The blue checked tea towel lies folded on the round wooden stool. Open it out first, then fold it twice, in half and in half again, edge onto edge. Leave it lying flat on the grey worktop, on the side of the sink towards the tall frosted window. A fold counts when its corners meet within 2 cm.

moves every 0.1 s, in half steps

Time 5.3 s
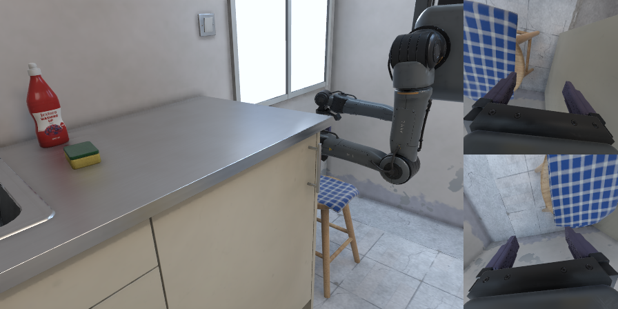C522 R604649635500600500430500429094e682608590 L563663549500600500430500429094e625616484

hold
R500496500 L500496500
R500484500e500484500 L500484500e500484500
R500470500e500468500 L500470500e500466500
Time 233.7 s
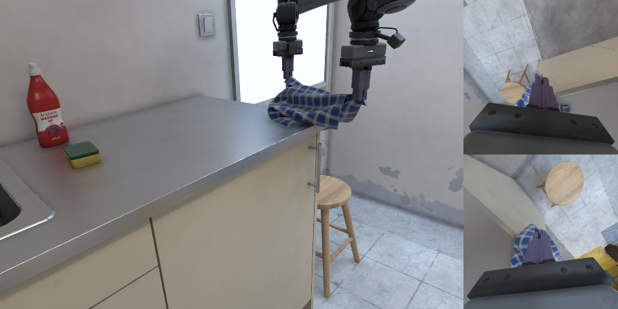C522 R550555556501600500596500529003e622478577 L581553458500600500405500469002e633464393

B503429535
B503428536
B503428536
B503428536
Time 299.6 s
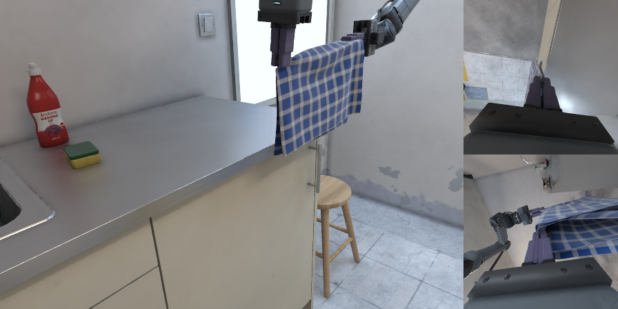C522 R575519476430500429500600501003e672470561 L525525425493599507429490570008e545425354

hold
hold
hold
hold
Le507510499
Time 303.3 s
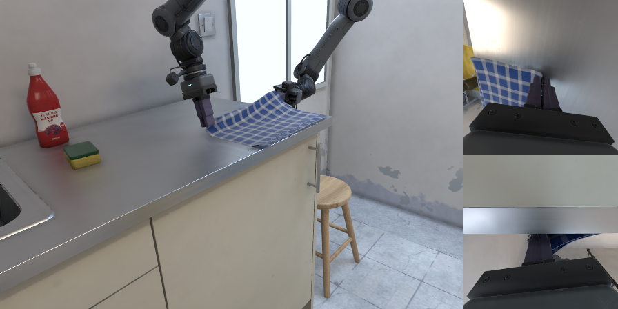C522 R527566522430499428571517431003e611496569 L481569468519596482431526568008e513462441

R491506506496500493500 L486504505
R490504510496500496500e475498500 L473500515500500503500
R489504511496500496500 L477500514e515492572
R491506508496500496500 L501508507499500499500e519494565
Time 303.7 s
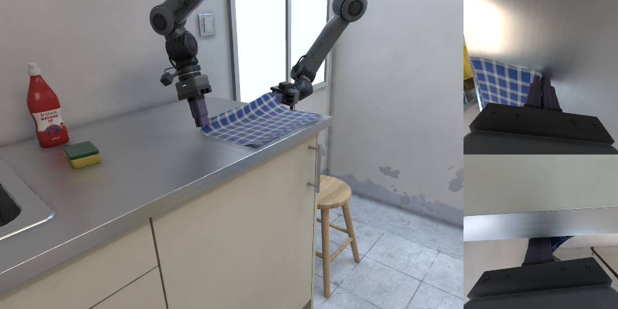C522 R525567524430500428571512431003e606496569 L477569471518597481431526568008e515460454

R494506508496500496500 L514518514499504499500e512506521
R493504510496500496500 L504514518e503516477
R490504510494500494500 L486500503496498499500e499520459
R483508514492500491500 L473498501496496499500e497506486
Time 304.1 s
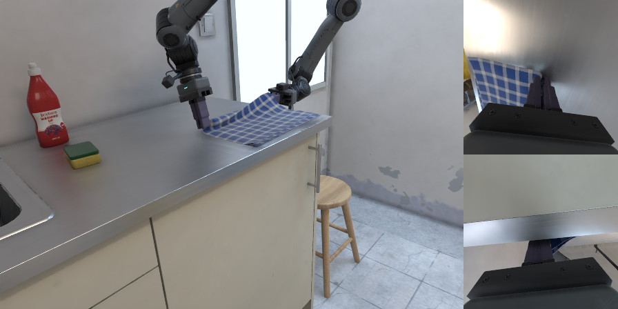C522 R523568526430499428571506430003e601495570 L476571473520596479432529567008e517462453

R477512520489500489500 L472504511497498497500e500494514
R480510520493500490500 L483506517497500497500
hold
R504508501
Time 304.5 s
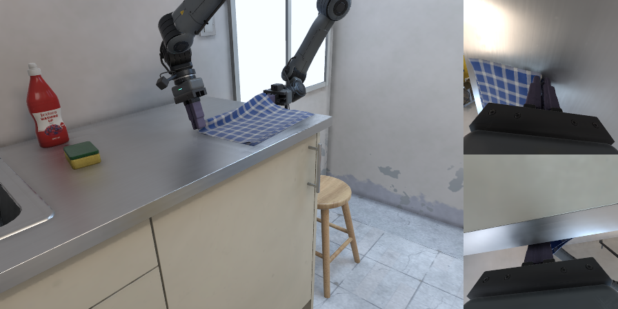C522 R520569529430499428572499430003e593494571 L474572475522595478432531567008e517461455

hold
R504508501501500499500 L500500500
hold
hold
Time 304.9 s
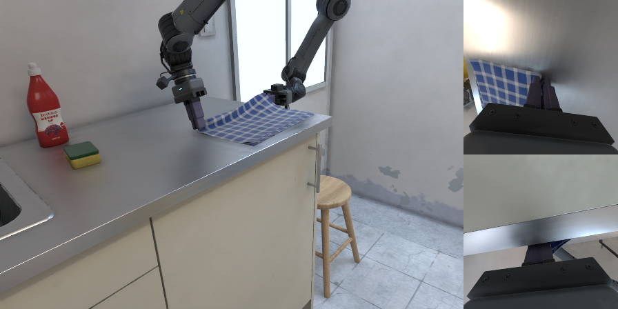C522 R520569529430498428572500430003e592494571 L474572475521595478432531567008e517461455

hold
hold
R504500501492500486500
R503496503483500474500
R503494503478500471500
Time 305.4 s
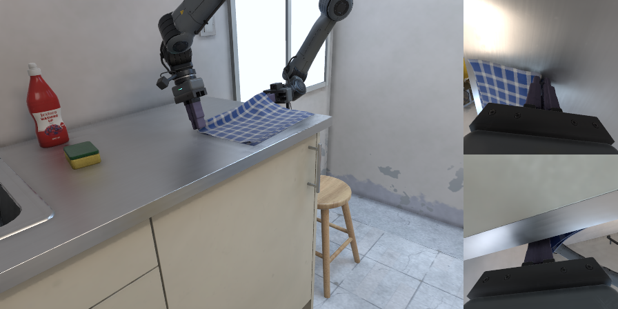C522 R520569530430501428571485431003e594494571 L474572475522595478432531567008e517461455

R500494503473502473500
R499494501475502474500
R499496501478500477500
R500498503486500486500
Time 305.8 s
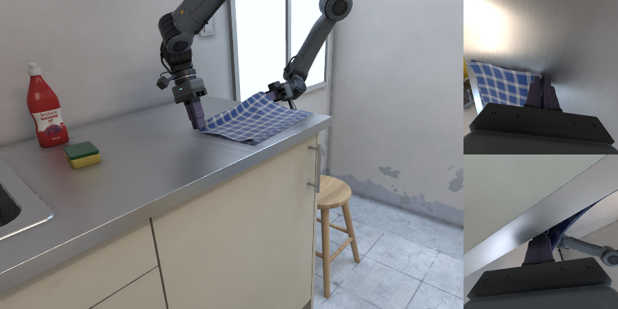C522 R520568530430501429565460435003e594494570 L474572475522595478432531567008e517461455

hold
hold
hold
hold
L500502500500500500520
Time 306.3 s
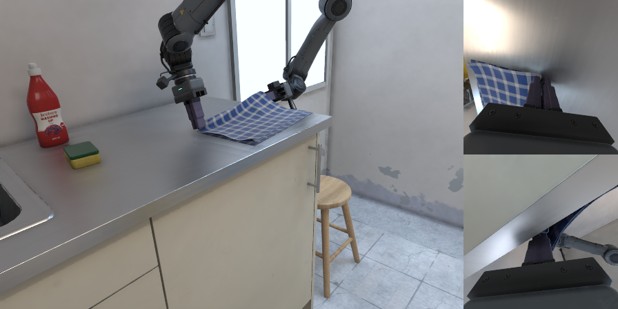C522 R519568530430502429565459435003e593494570 L474572475522595478432531567008e517461455

hold
hold
hold
hold
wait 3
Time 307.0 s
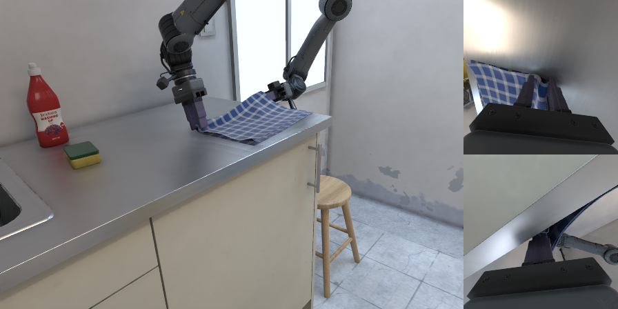C522 R520568530430501429565459435003e593494570 L474572475522595478432531567028e517462455

L489480508508500509500e496506479
L484462515517498514500e499524442
R499498499499500501500 L501458513515498513500e511544417
L518462513514500511500
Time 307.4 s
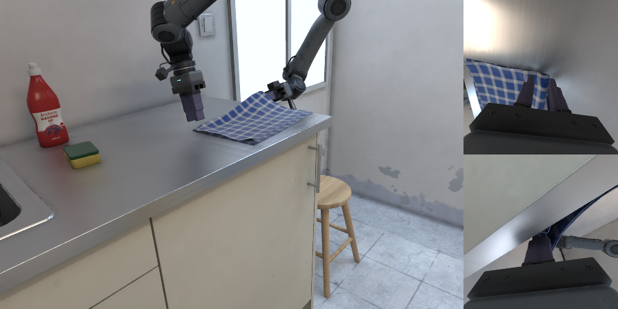C522 R519567530430501429565460436003e593494570 L472565477513598486429519568028e518467444

L531462517514500511500
L541458522517500514500
L549458525518500516495e543544430
L566472533513500510500e519516448
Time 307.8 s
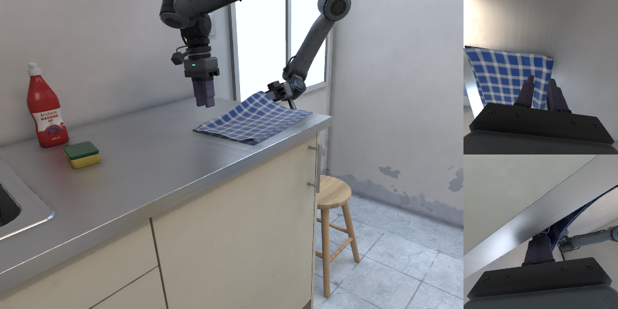C522 R520567530430501429565460436003e593494571 L480556482502600498429502570028e527478428

L584490546506500503491e497496475
L593504552e497498500
L596512552499500499487e501502513
L596514555e495498521
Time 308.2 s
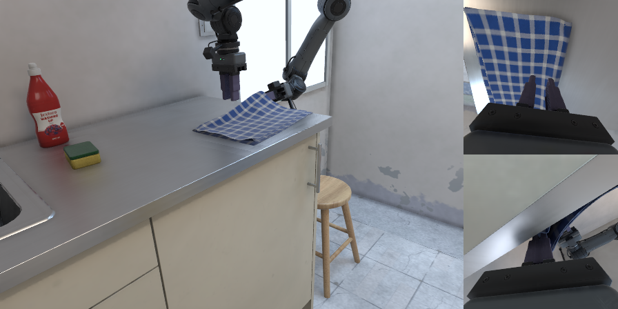C522 R520567530430501429565460436003e592494571 L500556492500600500429500570016e527478425

L591514556501500499496e490492527
L590514555e490490532
L591514553501500499497e488488542
L590516552e489488549
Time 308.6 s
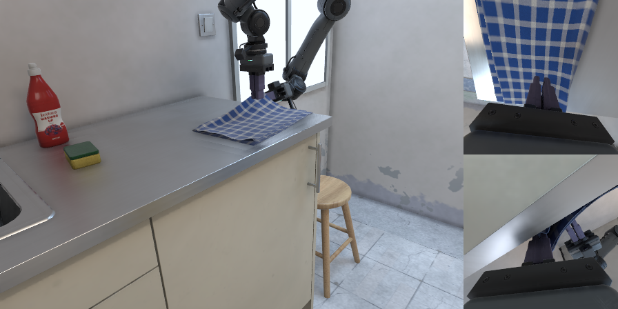C522 R520567530430501429565460436003e592494570 L520560504500600500429500570008e525476433

L584516549e504500552
L570526540e521512544
L553538529
L537538520
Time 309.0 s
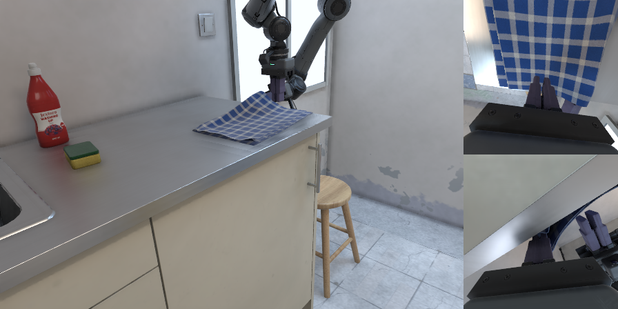C522 R520567530430501429565460436003e592494571 L535565513500600500429500570008e528477442

L525534514500500500500
L514522509
L506508503
hold
